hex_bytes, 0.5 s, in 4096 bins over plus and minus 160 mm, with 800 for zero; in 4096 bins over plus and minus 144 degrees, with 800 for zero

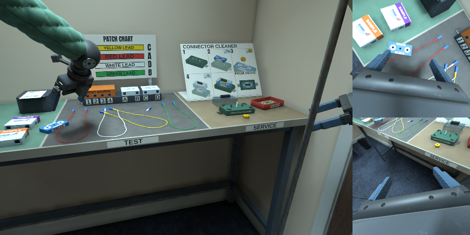R 407 244 630, -74 51 43, 46 -8 88, 110. L -381 246 775, -51 81 28, 47 -1 88, 105. Base. Camera 341, 0 36 93, 100 -1 0

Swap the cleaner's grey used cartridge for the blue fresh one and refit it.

7FF8038038008008000008CA63B9E78187FD7EA0C8800800800
